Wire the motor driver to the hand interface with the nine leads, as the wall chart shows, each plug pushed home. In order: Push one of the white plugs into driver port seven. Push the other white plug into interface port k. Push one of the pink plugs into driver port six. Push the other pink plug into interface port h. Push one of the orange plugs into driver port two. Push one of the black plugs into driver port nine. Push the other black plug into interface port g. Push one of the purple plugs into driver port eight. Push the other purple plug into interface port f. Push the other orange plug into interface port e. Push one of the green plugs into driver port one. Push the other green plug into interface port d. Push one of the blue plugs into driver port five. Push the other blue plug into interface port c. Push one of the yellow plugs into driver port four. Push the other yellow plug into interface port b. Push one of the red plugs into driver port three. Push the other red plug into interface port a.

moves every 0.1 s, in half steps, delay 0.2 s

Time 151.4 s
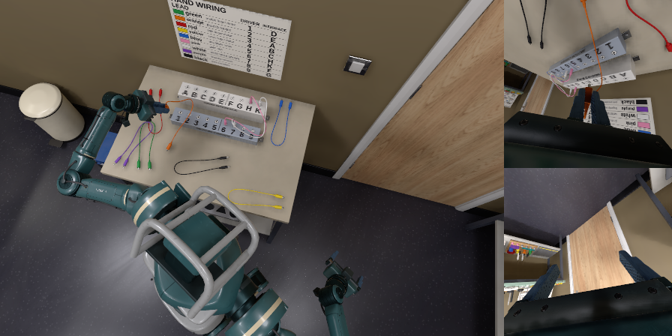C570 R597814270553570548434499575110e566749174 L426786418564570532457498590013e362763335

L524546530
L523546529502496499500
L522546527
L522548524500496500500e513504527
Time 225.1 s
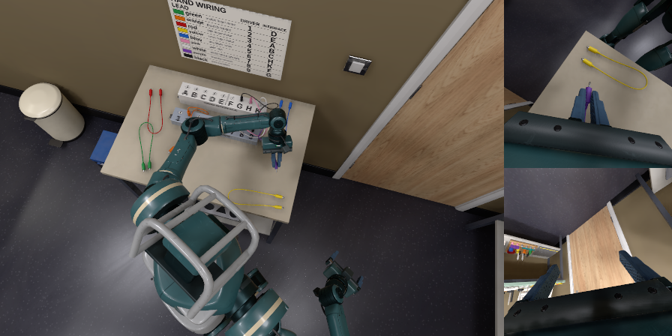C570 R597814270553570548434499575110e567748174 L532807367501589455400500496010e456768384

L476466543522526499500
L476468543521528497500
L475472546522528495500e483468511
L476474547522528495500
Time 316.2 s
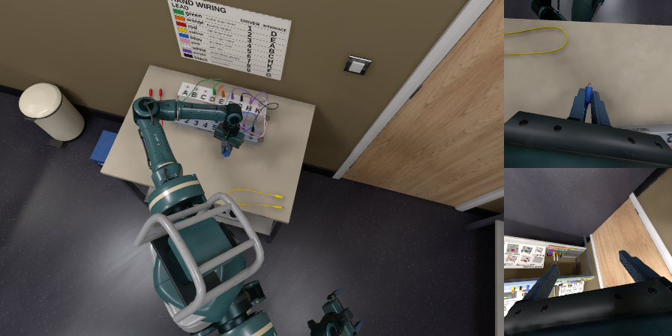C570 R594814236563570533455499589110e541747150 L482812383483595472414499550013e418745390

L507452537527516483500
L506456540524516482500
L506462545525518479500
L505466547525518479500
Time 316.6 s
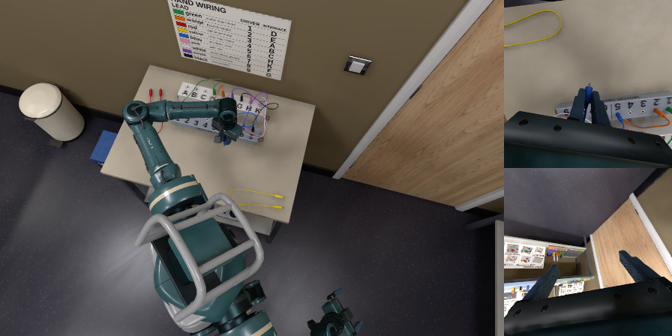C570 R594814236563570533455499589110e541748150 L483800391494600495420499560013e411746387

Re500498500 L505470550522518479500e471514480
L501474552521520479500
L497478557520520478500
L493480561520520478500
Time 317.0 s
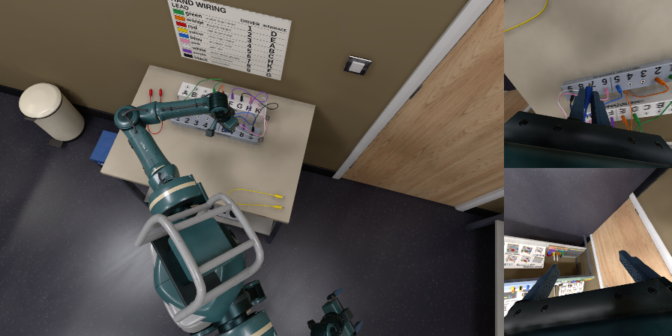C570 R594814236563570533455499589110e541748150 L485792401511599513429499570013e405748383

L488480566519522476500e467522468
L483480569517522477500
L479484573516522475500
L474488578514522476500
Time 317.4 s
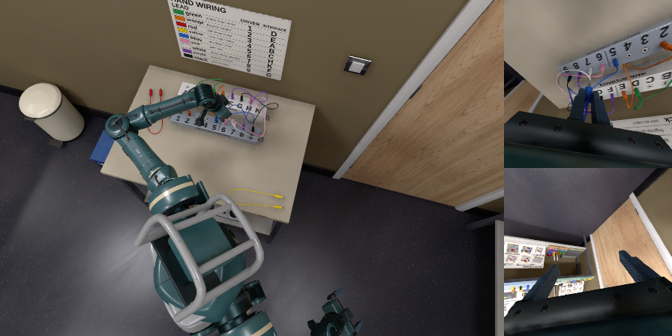C570 R594814236563570533455499589110e541748150 L483787415530592523441499581013e397752377

L469492581513522477500e488520486
L465498578512522480500
L459508575510520481500
L454518571509520484500
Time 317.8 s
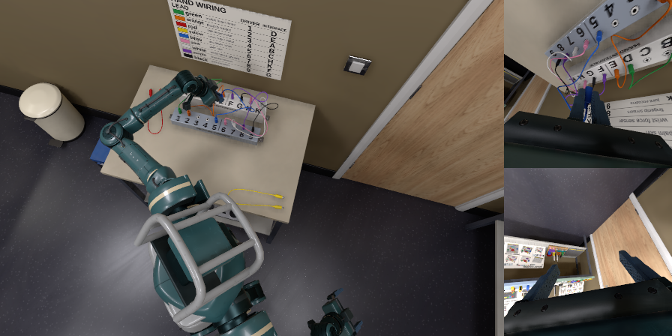C570 R594814236563570533455499589110e541748150 L477785432550583525456499590013e393755372

L452530565507518487500e513518507
L453538560505514488500
L457550555504510491500
L463560550502506495500
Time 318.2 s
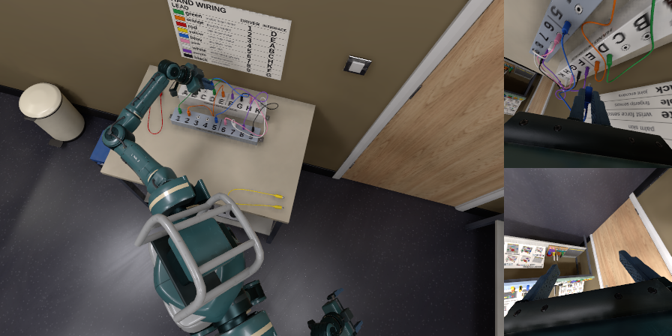C570 R594814236563570533455499589110e541748150 L467788447564574521469499595013e394759373

L476572539501504497500
L484578525
L492558511
L496532502
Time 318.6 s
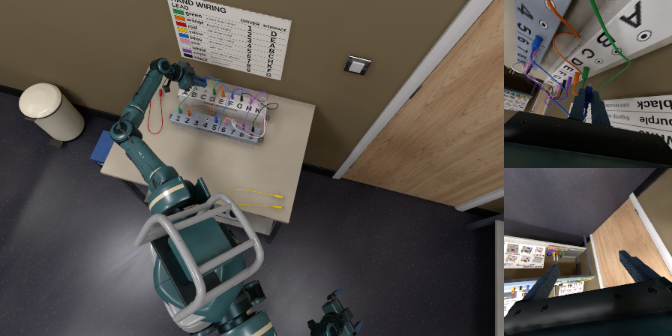C570 R594814236563570533455499589110e541748150 L460802458569570518475499597013e400760377

L499514498
hold
hold
hold
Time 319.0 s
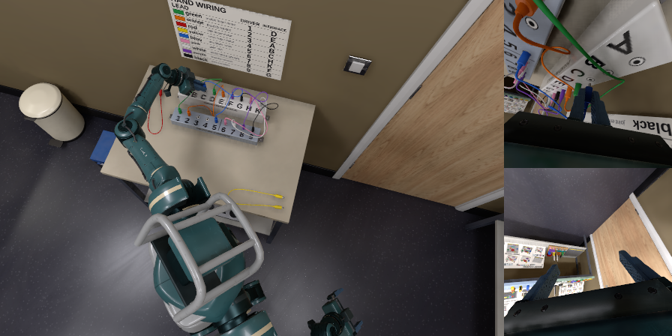C570 R594814236563570533455499589110e541748150 L458811459569570519475499597013e402761378

hold
hold
L502500499
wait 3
L498504501
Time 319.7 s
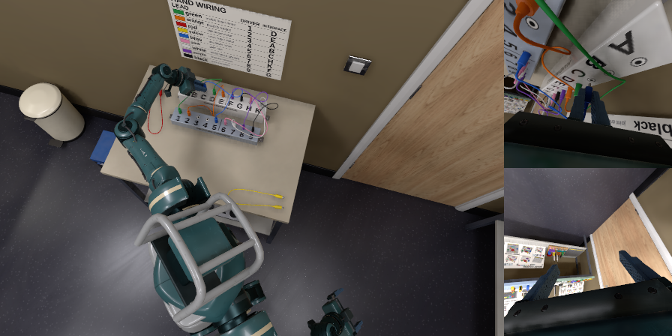C570 R594814236563570533455499589110e541748150 L459811459569570519475499597013e401761378

L498508501
L499508503
L501506502
L500506500
L500506500
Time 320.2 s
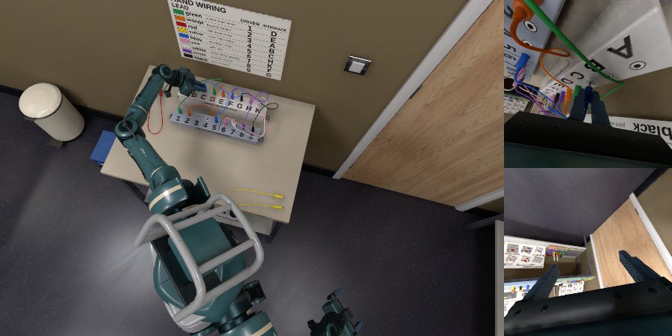C570 R594814236563570533455499589110e541748150 L458812459569570518475499597013e402761379

L500508500
L500510500
hold
hold
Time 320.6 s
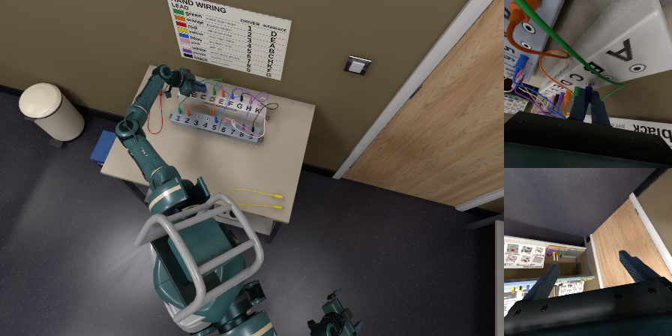C570 R594814236563570533455499589110e541748150 L458813460569570519475499597013e402761379

hold
L502510499
L502512499
L502514499
L502518499
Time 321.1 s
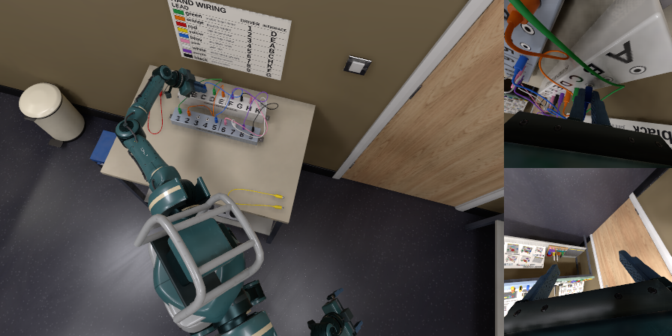C570 R594814236563570533455498589110e541748150 L458813459569570519475499597013e402762379

L500520500
L502524499499500503500
L502520499
L502522499
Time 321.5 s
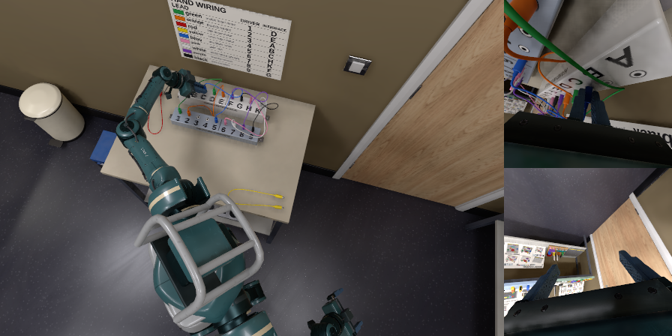C570 R594814235563570533455498589110e541748150 L458815459570569519475498597013e402762379

hold
hold
L502514499
L500506500
L502502499
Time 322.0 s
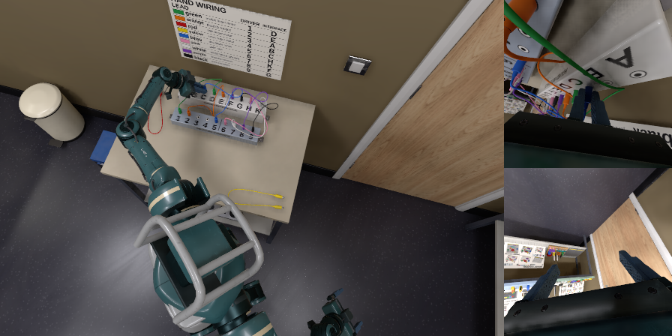C570 R594814235563570533455498589110e541748150 L458815459570569520475498597013e402762379

L503500501
L503498501
hold
hold
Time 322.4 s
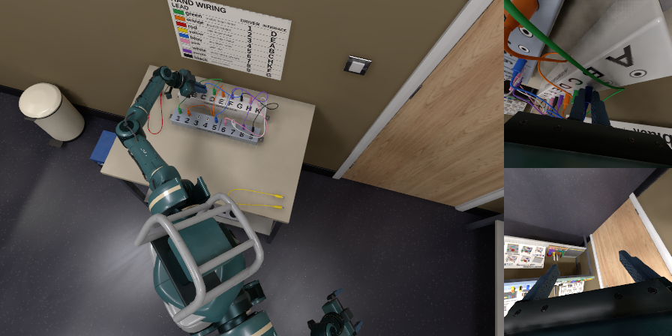C570 R594814236563570533455499589110e541748150 L458815460569570519475498597013e402762379

L500498500502500499514
L500498500502500499511
hold
L500502500
L492502498
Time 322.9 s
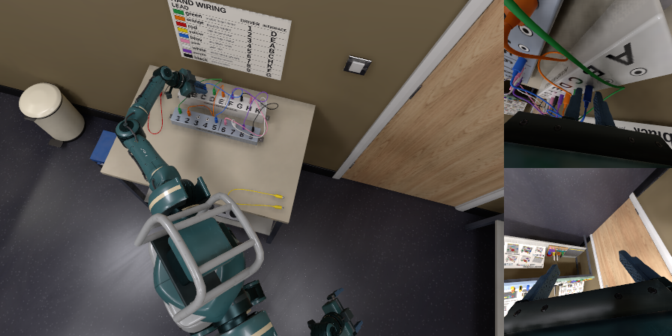C570 R594814236563570533455499589110e541748150 L459814460569570519475498597025e402762379

L474504494
L463504495
L466504505
L472504511
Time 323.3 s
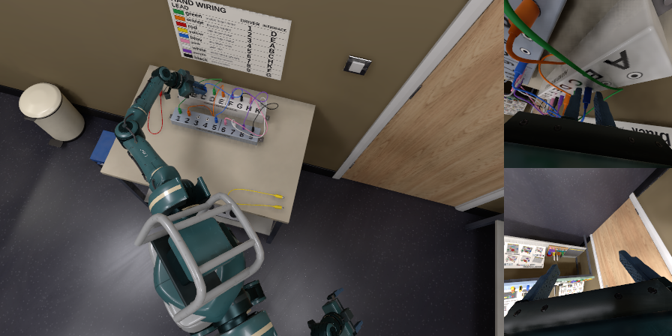C570 R594814236563570533455499589110e541748150 L456815459569570519475498597024e401762377

L475502512
L472500511
L472500511
L479488507
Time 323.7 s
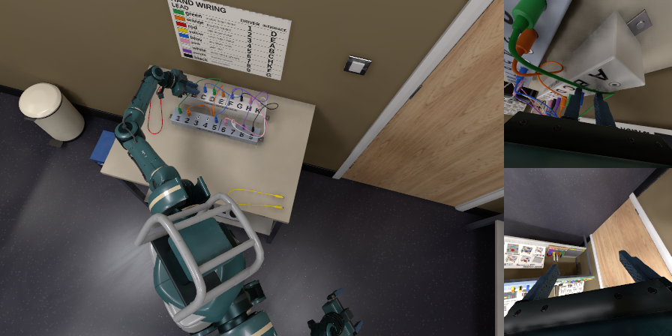C570 R594814236563570533455499589110e541748150 L449815461569570519475498597024e401763378

L488468502
L492450493498500501508
L494432485
L496428477
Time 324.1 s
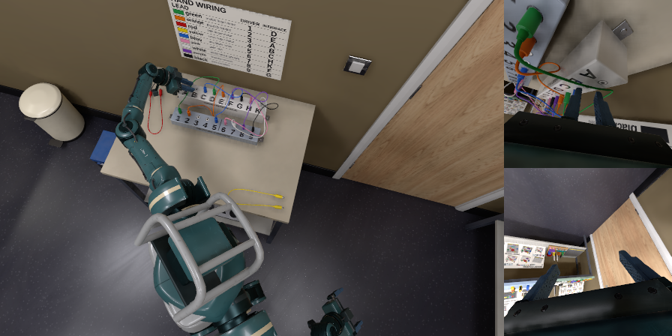C570 R594814236563570533455499589110e541748150 L444812462569570519475498597024e402761378

L501436470
L504456475
L503482489
hold
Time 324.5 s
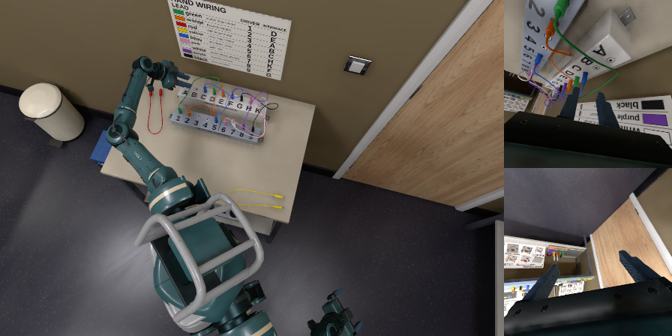C570 R594814236563570533455499589110e541748150 L444797457568570519475498597032e395759373

hold
hold
L523482476510512501500
L546466452521522505504e478514473
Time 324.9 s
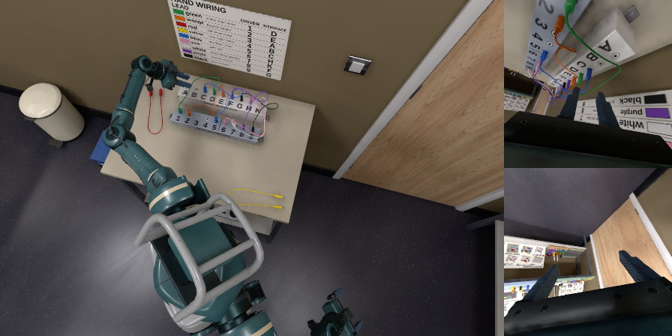C570 R594814236563570533455499589110e541748150 L444795456569570519475499597032e394759372

L552462444524526507500
L552466444523528505500
L550472445523528505500
L547478449523528505504
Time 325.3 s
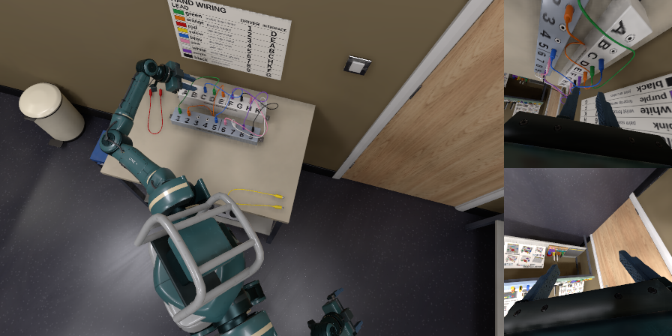C570 R594814236563570533455499589110e541747150 L452789448569570518488486598032e391761368

L546484452523528504504
L545492453523528504500
L542498456523526504500
L542502456523528505500e499512494
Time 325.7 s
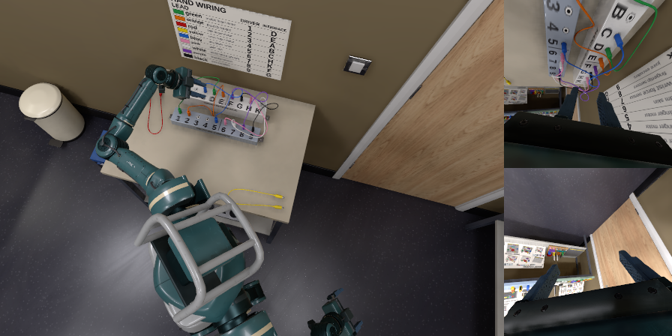C570 R594814236563570533455499589110e541748150 L463784436570570517510468594036e388761364

L540502457523528505500
L540502460523528504503
L538504461523528504500
L539506463523528504495
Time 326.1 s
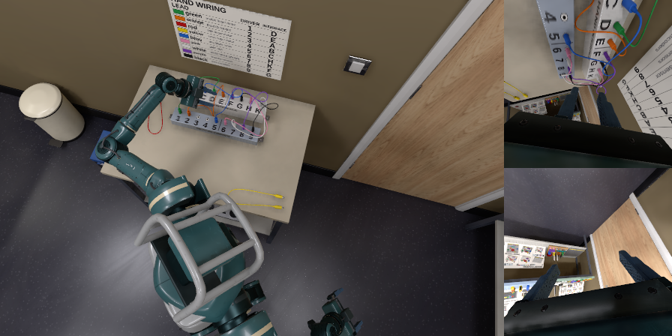C570 R594814236563570533455499589110e541747150 L472784426570570515531452582036e387763363

L539506463523528504500
L537506464523528504500
L535508465523528504500e505506504
L535508465523528504500
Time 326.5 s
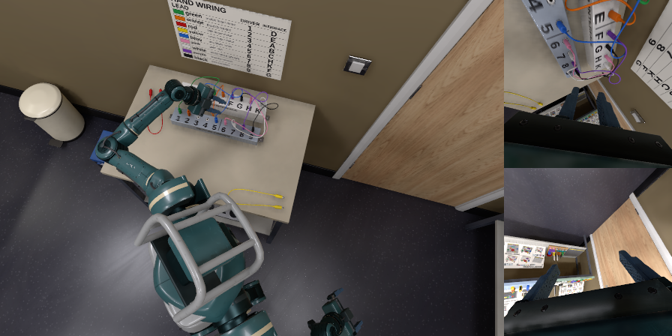C570 R594814236563570533455499589110e541747150 L481785418571570512548440564034e388763363

L535508465523528501500
L535510465523528501500
L534508466523528504500
L534508466523528504500
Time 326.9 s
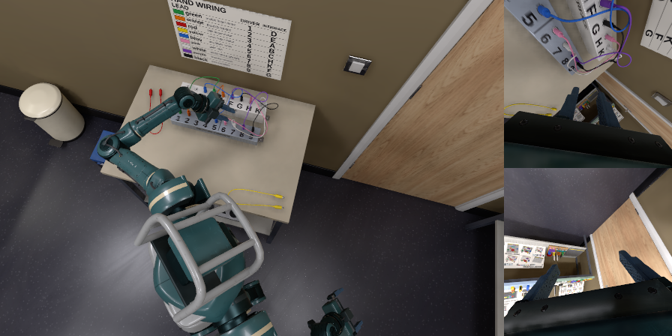C570 R594814236563570533455499589110e541747150 L489787410571569509561432541034e389763364

L534510466522528502500e509500513
L534510466523528501500
L533508464523528501500
L534510463522528502500
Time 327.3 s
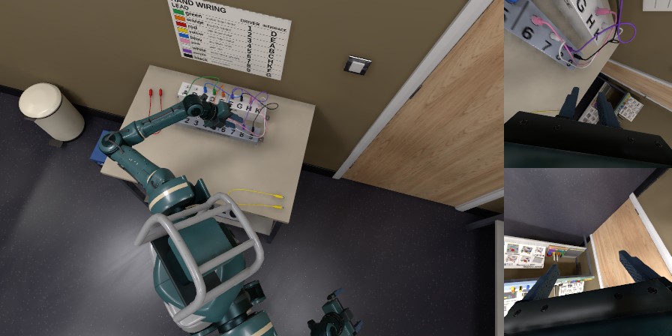C570 R594814236563570533455499589110e541748150 L496789402571570505569429514034e391762367

L534510463522528502500
L533512464522528499500e514494517
L533514464522528499500
L533514464523528501500
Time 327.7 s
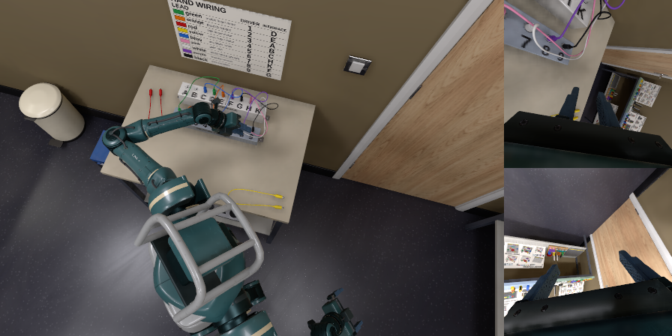C570 R594814236563570533455499589110e541748150 L504791394571570502570429487034e394760371

L532514467523528501500
L532516467522528499500
L531518465522528499500
L531520465522528499500
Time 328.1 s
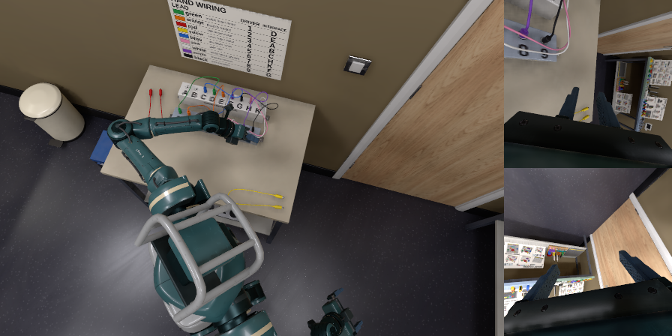C570 R594814236563570533455499589110e541748150 L511794387571570499564435459034e398757376

L531520465522528499500
L529520466522528499500
L528520464522528499500
L527524462522528499500
